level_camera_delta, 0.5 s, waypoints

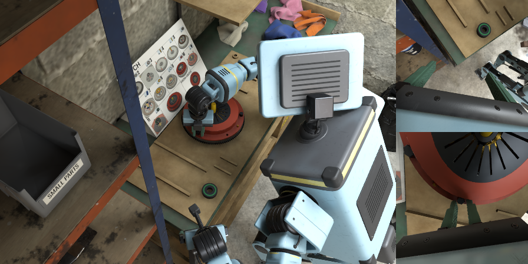R 1 1166 807, 0 100 0, 100 0 -4, 21. L 11 1083 381, -9 88 47, 98 0 19, 110. Base. Camera 1237, 0 82 57, 100 0 0

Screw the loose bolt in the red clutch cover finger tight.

R500500500500500500479 L500500500
